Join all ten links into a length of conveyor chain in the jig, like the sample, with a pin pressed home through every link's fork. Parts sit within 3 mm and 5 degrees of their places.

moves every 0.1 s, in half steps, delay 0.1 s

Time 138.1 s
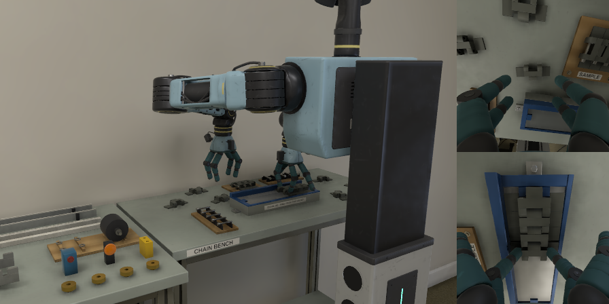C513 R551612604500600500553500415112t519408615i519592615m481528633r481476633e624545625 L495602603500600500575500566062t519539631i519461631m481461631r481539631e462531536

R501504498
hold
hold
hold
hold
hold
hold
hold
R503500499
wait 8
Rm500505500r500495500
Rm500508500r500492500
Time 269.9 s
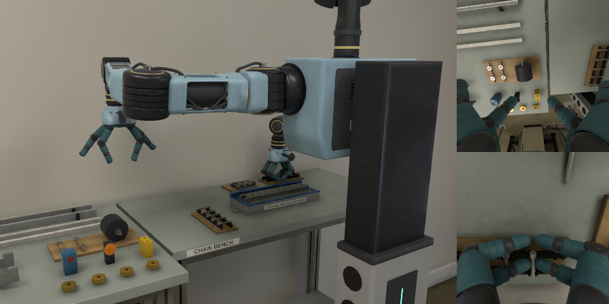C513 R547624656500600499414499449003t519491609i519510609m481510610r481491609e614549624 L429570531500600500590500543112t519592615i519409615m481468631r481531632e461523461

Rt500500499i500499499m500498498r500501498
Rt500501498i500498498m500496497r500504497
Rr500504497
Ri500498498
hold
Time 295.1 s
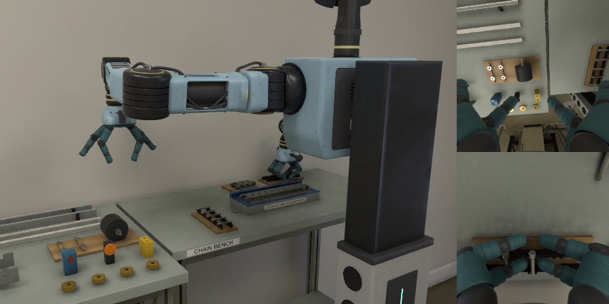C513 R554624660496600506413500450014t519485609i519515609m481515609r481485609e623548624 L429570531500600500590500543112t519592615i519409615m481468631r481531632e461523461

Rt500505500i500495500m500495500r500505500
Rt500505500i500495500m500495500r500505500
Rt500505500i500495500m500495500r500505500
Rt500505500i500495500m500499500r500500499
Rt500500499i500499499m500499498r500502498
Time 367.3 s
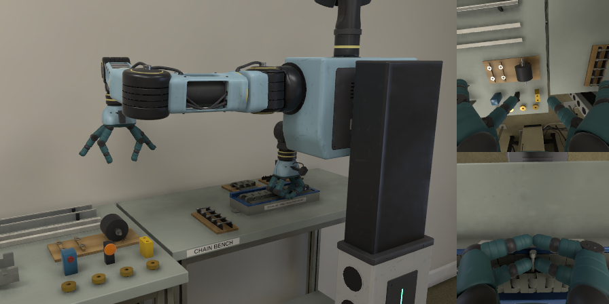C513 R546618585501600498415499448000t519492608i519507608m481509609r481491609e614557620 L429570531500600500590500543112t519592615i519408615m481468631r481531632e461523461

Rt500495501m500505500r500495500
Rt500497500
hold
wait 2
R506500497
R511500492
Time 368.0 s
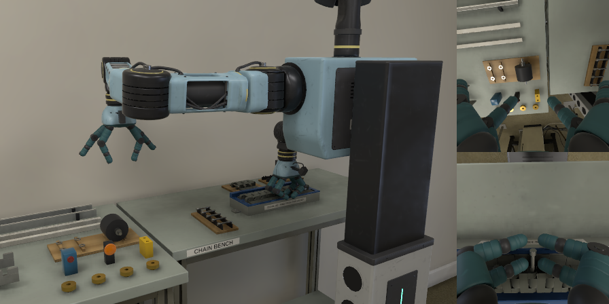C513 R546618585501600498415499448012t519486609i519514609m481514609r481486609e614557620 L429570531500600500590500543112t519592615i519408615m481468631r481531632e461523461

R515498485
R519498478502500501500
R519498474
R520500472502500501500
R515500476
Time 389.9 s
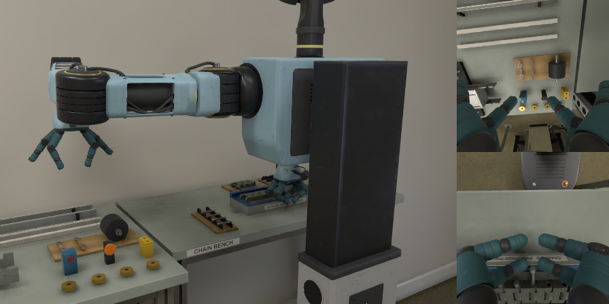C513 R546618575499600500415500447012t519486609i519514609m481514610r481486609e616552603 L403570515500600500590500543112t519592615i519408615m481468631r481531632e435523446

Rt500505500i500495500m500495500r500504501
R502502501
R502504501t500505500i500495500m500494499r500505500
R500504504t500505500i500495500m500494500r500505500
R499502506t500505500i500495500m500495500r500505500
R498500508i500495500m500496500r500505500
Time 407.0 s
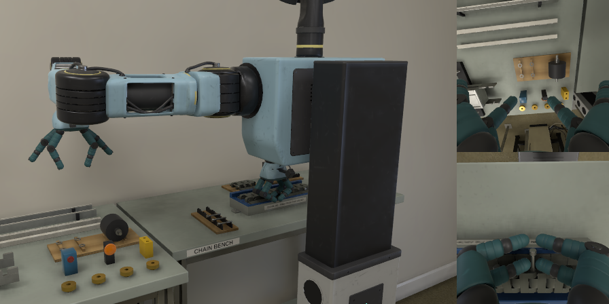C513 R536619579502600498415500447009t519487609i519512609m481512609r481489608e606552606 L403570515500600500590500543112t519592615i519408615m481468631r481531632e435523446

Ri500501500r500496501
hold
Rm500500501r500497502
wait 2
R505500498
R510500494
R515500485501500503500m500499501
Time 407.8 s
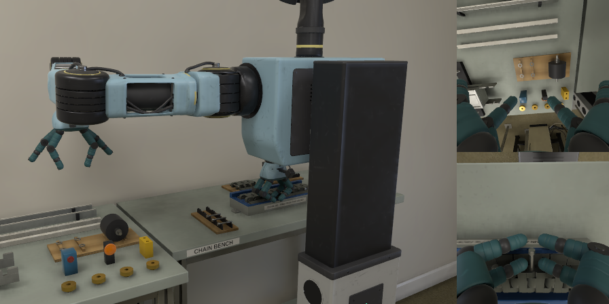C513 R536618579502600498415500447012t519486609i519514609m481515609r481485609e606552606 L403570515500600500590500543112t519592615i519408615m481468631r481531632e435523446

R517500477r500499501
R521500470503500504500r500500501
R521500470e507498499
R518500476r500501500
R512500482m500500499
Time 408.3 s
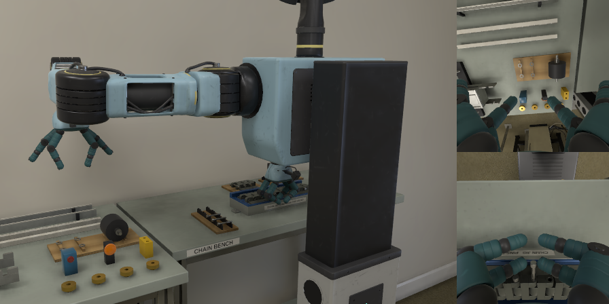C513 R539618574500600500415500447012t519486609i519514609m481514610r481484610e608553605 L403570515500600500590500543112t519592615i519408615m481468631r481531632e435523446

Rm500500499r500502499
hold
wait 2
Rt500505500i500495500m500495500r500505500
R502500501
R501500503t500505500i500495500m500495500r500505500
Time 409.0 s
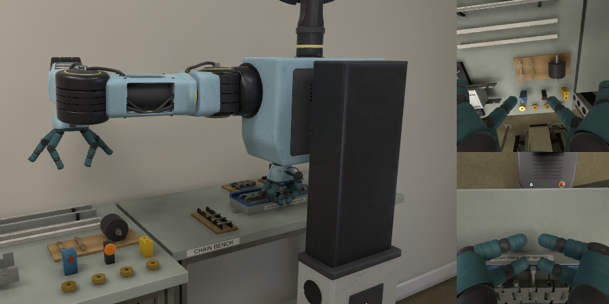C513 R540618572500600499415500447012t519486609i519514609m481514609r481486609e608552605 L403570515500600500590500543112t519592615i519408615m481468631r481531632e435523446

R500500504t500505500i500495500m500495500r500505500
R500500504t500505500i500495500m500495500r500505500
R497500505t500501499i500499499m500499499r500501499
R497498505t500503498i500495497m500495497r500505497
R497498505t500507494i500490492m500490492r500510492
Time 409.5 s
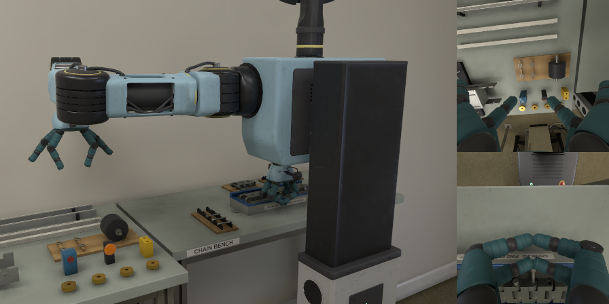C513 R540619573500600499415500447000t519494610i519507609m481507609r481493610e608552605 L403570515500600500590500543112t519592615i519408615m481468631r481531632e435523446

R499498506t500510492i500485488m500486488r500515488
R497498510i500486488m500486488
R495498513r500514488
R494498515i500487489m500487489
R494500515
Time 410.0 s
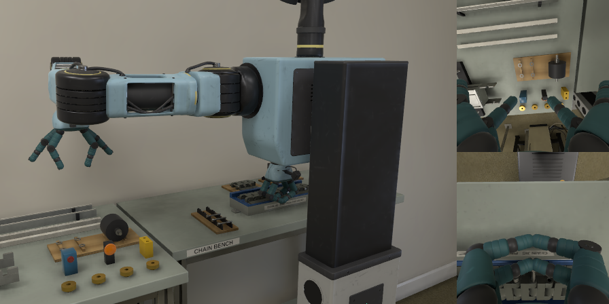C513 R539618574500600499415500447000t519495608i519505608m481505608r481495608e608552605 L404570515500600500590500543112t519592615i519408615m481468631r481531632e435523446

R494500515
R492500514
R490500518
R489500519
R489500519
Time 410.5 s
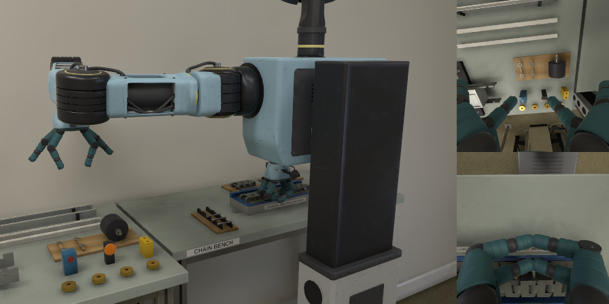C513 R538618576500600500415500447000t519495608i519505608m481505608r481495608e607552606 L404569514500600500590500543112t519592615i519408615m481468631r481531632e435523446

R490500518
R491500516
R494500515
R495500513
R495502513
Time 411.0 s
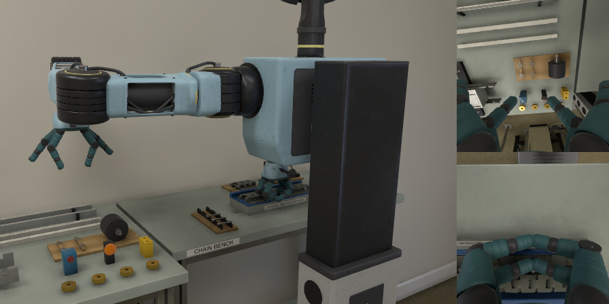C513 R536618578500600500415500447000t519495608i519505608m481505608r481495608e607551606 L404570515500600500590500543112t519592615i519408615m481468631r481531632e435523446

R493502512
hold
R494500511
R493500512
hold
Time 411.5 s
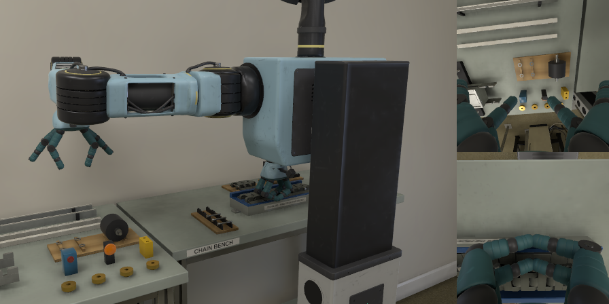C513 R536618579500600500415499447000t519495608i519505608m481505608r481495608e606551606 L404569514500600500590500543112t519592615i519408615m481468631r481531632e435523446

R493500512
hold
R494500511500500500500
R497502505
R499502502
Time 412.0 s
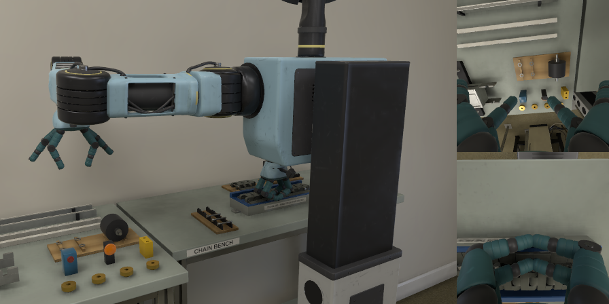C513 R536618579499600500415499447000t519495608i519505608m481505608r481495608e606551606 L404569514500600500590500543112t519592615i519408615m481468631r481531632e435523446

R504502497
R506500494
R508498490
R508496489
R510494485
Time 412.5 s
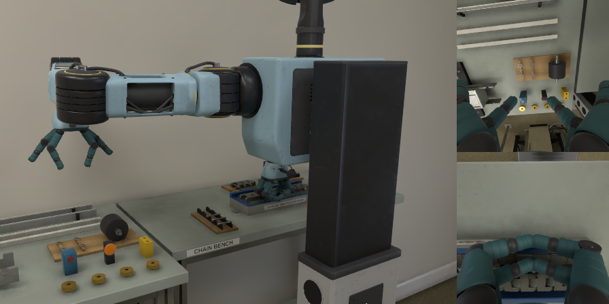C513 R536618578499600500415499447000t519495608i519505608m481505608r481495608e607552606 L403570515500600500590500543112t519592615i519408615m481468631r481531632e435523446

R510494485
R508496489
R506498494
hold
hold
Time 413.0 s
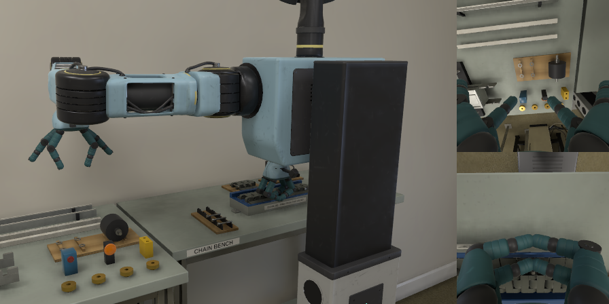C513 R537617576500600500415500447000t519495608i519505608m481505608r481495608e607552606 L403570515500600500590500543112t519592615i519408615m481468631r481531632e435523446

R503496499
R504490497t500504496i500492493m500492493r500508493
R505480496t500496499i500502498m500502498r500498498
R503472495500502500500t500491501i500509501m500509501r500491501
R492466489500514500500t500491502i500510502m500510502r500491501
R481464485500526500500t500494502i500508502m500508502
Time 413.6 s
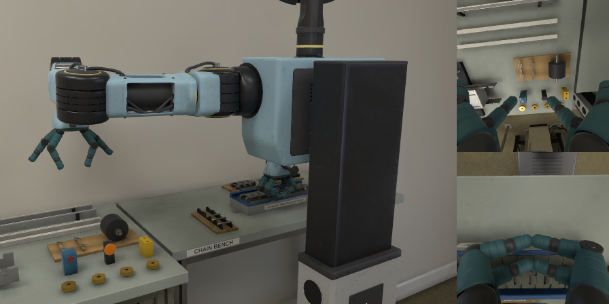C513 R538614576499600500415499447000t519491607i519507607m481507607r481492608e608551606 L403570515500600500590500543112t519592615i519408615m481468631r481531632e435523446

R467468477502538501500m500504501
R457474474502542501500t500499500r500498500
R451482473502546501500
R451486473502546501500
R451490473502546501500e435516494
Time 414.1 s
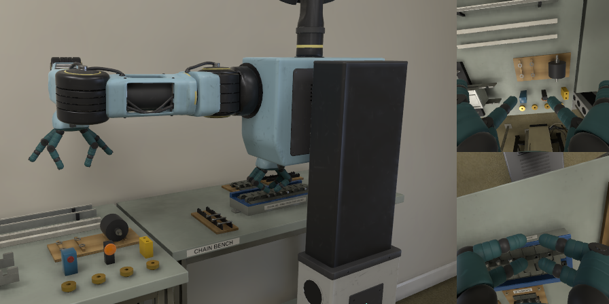C513 R530608571500600501404500471014t519485609i519515609m481515609r481485609e598553606 L403570515500600500590500543112t519592615i519408615m481468631r481531632e435523446

R451492473502544501500
R450494475502544501500
R448494474502544501500
R448496474502546501500
R448498474501546503500
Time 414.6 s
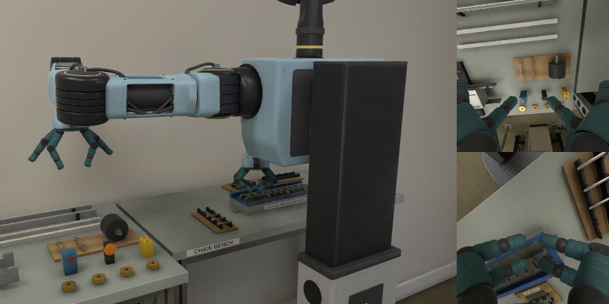C513 R519607566500600502400500504014t519485609i519515609m481515609r481485609e584557604 L403570515500600500590500543112t519592615i519408615m481468631r481531632e435524446

R450498475501544503500
R450498475502544501500
R450500475502544501500
R448502474502546501500
R448502474502546501500
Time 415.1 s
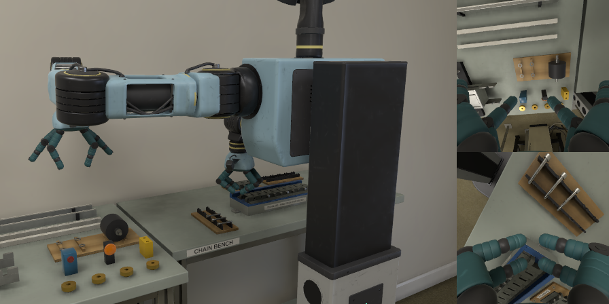C513 R507606561502600503407500537014t519485609i519515609m481515609r481485609e572560598 L403570515500600500590500543112t519592615i519408615m481468631r481531632e435524446

R450502475502544501500
R450504475502544501500
R450508475502544501500
R449510477502546501500
R452516479502546501500
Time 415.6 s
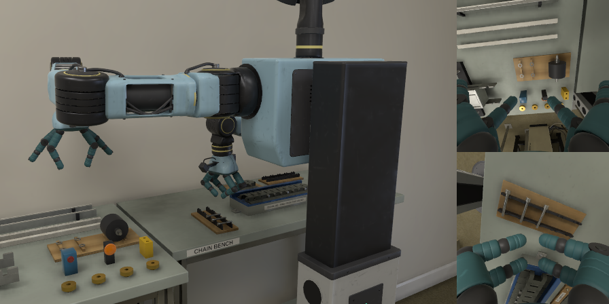C513 R495607555503600503425501566014t519485609i519515609m481515609r481485609e560563590 L403570515500600500590500543112t519592615i519408615m481468631r481531632e435524446

R456524480502544501500
R466534484502542501500
R477544488501530503500
R488548493e493508483
R497546496501504503500
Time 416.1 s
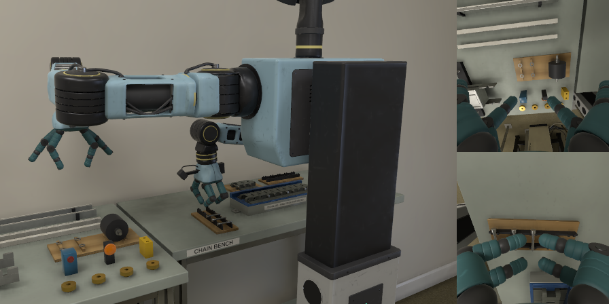C513 R486613551505600503450500586014t519485609i519515609m481515609r481485609e553565581 L403570515500600500590500543112t519592615i519408615m481468631r481531632e435524446

R501540498
R503530499
R503518499
R503508499
R503502499
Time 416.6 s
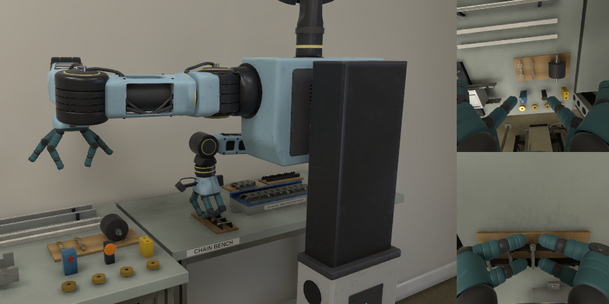C513 R485622551505600503451500587014t519485609i519515609m481515609r481485609e553566580 L403570515500600500590500543112t519592615i519408615m481468631r481531632e435523446

hold
hold
R502502501
R500506500
R498508499
R499508497
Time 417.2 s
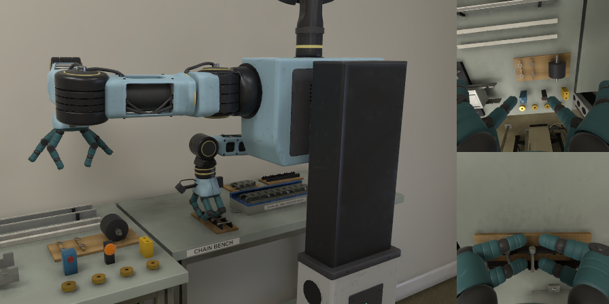C513 R485623551504600503451500587014t519485609i519515609m481515609r481485609e554567579 L403570515500600500590500543112t519592615i519408615m481468631r481531632e435523446

R501506498
hold
hold
hold
Rt500505500i500495500m500495500r500505500
hold
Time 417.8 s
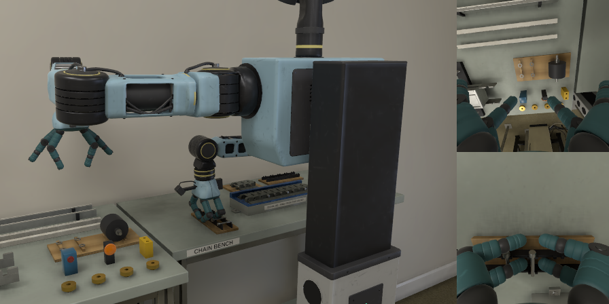C513 R485624551504600503451500587014t519485609i519515609m481515609r481485609e553567579 L403570515500600500590500543112t519592615i519408615m481468631r481531632e435523446

Rt500505500i500495500m500495500r500505500
Rt500505500i500495500m500495500r500505500
Rt500505500i500495500m500495500r500505500
Rt500505500i500495500m500497500r500501500
Rt500500499i500499499m500499499r500501499
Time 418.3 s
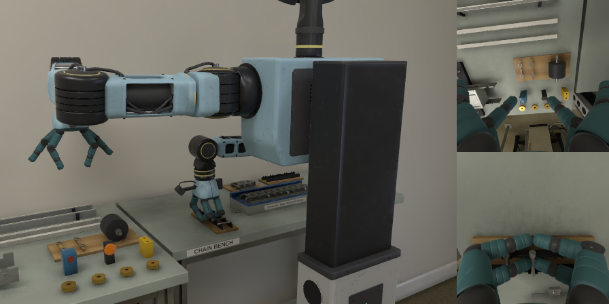C513 R485624551504600503451500587000t519493609i519508609m481509610r481491610e553567579 L403570515500600500590500543112t519592615i519408615m481468631r481531632e435523446

Rt500500498i500499498m500497497r500503497
hold
hold
hold
R503494499
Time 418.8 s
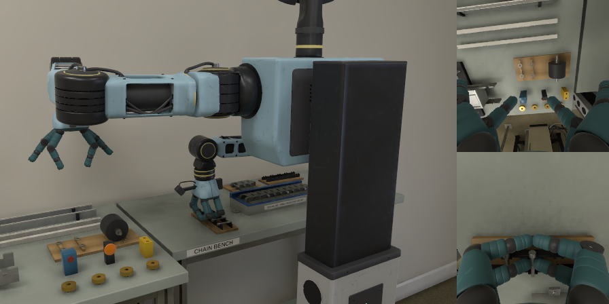C513 R485624551504600503451500587000t519493608i519507608m481508609r481491609e553567579 L403570515500600500590500543112t519592615i519408615m481468631r481531632e435523446

R503488499
R503478499
R503470499500498500500
R502458501500488500500
R502448501500474500500
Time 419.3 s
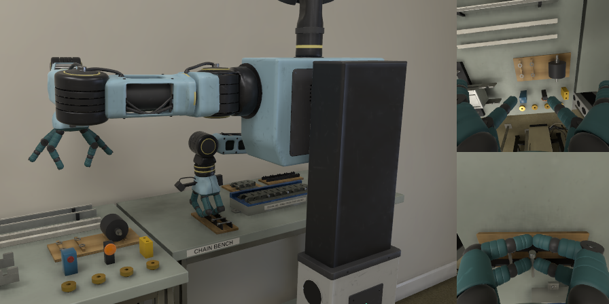C513 R485620551504600503451500587000t519493608i519507608m481508609r481491609e553566579 L403570515500600500590500543112t519592615i519408615m481468631r481531632e435523446

R508442502500464500500
R514442503500456500500
R530450507499454502500
R542460511497454501500
R554474518498454499500
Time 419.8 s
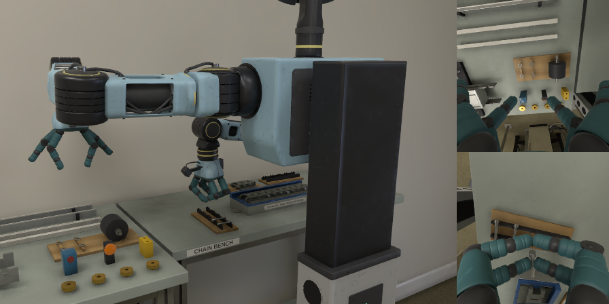C513 R486609551503600504431499572000t519493608i519507608m481508609r481491609e553562584 L403570515500600500590500543112t519592615i519408615m481468631r481531632e435523446

R559484521498454499500e540488544
R561492522498454499500
R562496520498454499500
R562498520498454499500
R562500520498452499500
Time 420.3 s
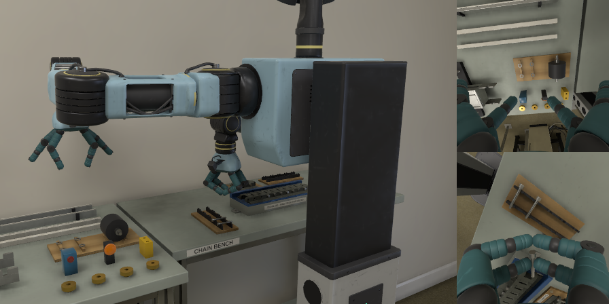C513 R499606556500600503409499541000t519493608i519507608m481508609r481491609e563560593 L403570515500600500590500543112t519592615i519408615m481468631r481531632e435523446

R562502520498452499500
R562504520498452499500
R563504523499454497500
R561504522499454497500
R561506522498454499500
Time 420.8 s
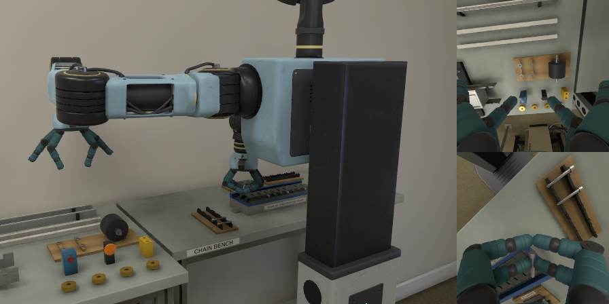C513 R512606561499600502400499507000t519493608i519507608m481508609r481491609e575559600 L403570515500600500590500543112t519592615i519408615m481468631r481531632e435523446

R561508522498454499500
R561510522498454499500
R561512522499454497500
R559514521498454499500
R556520522500454500500
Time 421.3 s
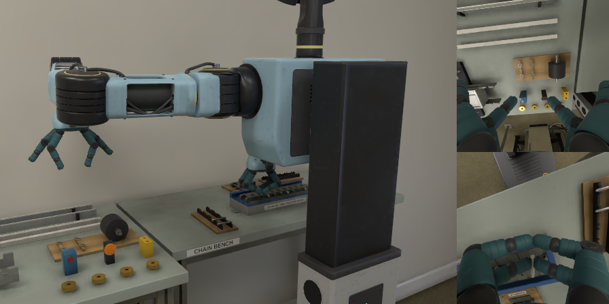C513 R525608565499600501404499472000t519493608i519507608m481508609r481491609e589555605 L403570515500600500590500543112t519592615i519408615m481468631r481531632e435523446

R548528521500458500500
R537536520501466498500
R523538517499478497500
R509536512
R502526508
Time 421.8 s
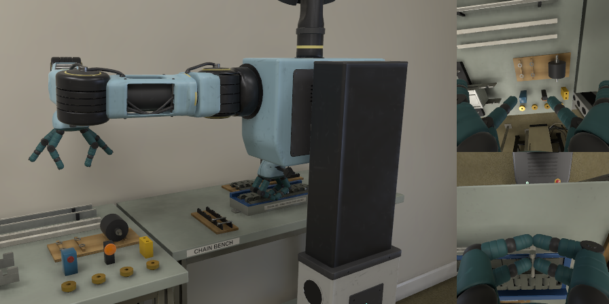C513 R533614569499600501414500449000t519493608i519507608m481508609r481491609e600553606 L404570515500600500590500543112t519592615i519408615m481468631r481531632e435523446

R502518505
Re499496502
R502504501
hold
hold
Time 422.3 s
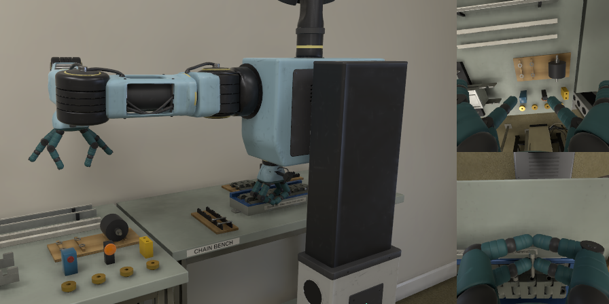C513 R533618571500600500415500448000t519493608i519507608m481508609r481491609e600554606 L403570515500600500590500543112t519592615i519408615m481468631r481531632e435523446

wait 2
R504500502498500499500
R504500505494500499500
R503500506
R501500507
R499500506500500500500
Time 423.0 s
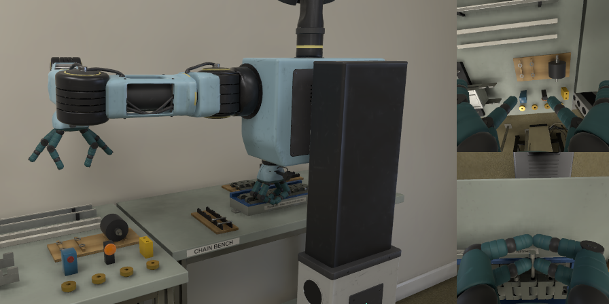C513 R533618572501600498415499448000t519493608i519507608m481508609r481491609e601553606 L403570515500600500590500543112t519592615i519408615m481468631r481531632e435523446

R497500505
R497500505
R497498505
R499498506
R499500506
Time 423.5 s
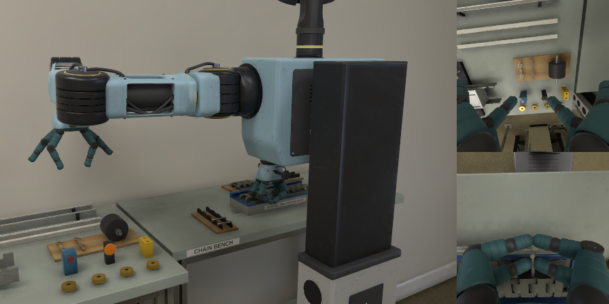C513 R532618573501600498415499448000t519493608i519507608m481508609r481491609e600553606 L403570515500600500590500543112t519592615i519408615m481468631r481531632e435523446

R498500508
R498500508
R498500508
R497500505
hold
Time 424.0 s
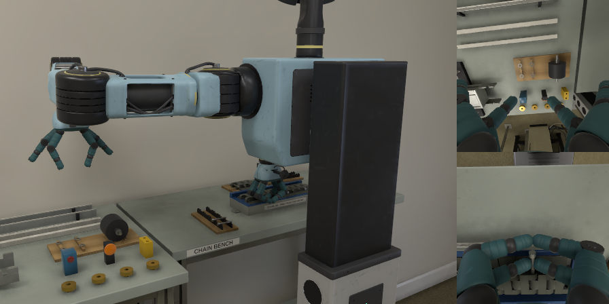C513 R531618575501600498415499448000t519493608i519507608m481508609r481491609e600553606 L403570515500600500590500543112t519592615i519408615m481468631r481531632e435523446

hold
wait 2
Rt500499500i500501500m500500499r500501499
Rt500495501i500504501m500503500r500498500
Rt500493501i500507501m500505500r500495500
Rm500505500
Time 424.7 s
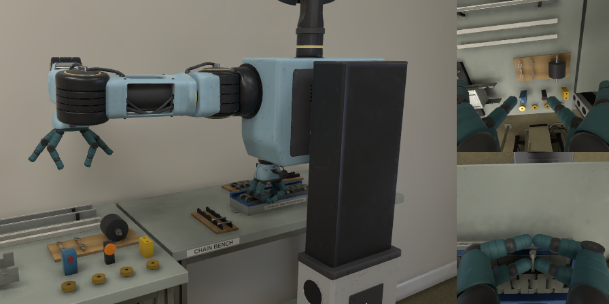C513 R530618575501600498415499448000t519492608i519508608m481509609r481490609e599553606 L403570515500600500590500543112t519592615i519408615m481468631r481531632e435523446

Rr500496500
Rr500498500
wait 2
R505500496
R508498493
R512498486502500501500
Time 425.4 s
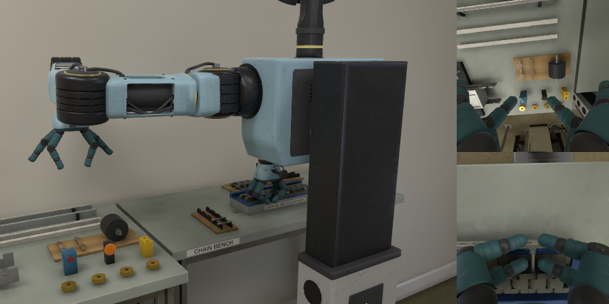C513 R530618575501600498415499448012t519486609i519514609m481514609r481486609e600553606 L403570515500600500590500543112t519592615i519408615m481468631r481531632e435523446

R515498481
R518498476502498501500
R518498476502498501500
R516498479
R511500483502500501500
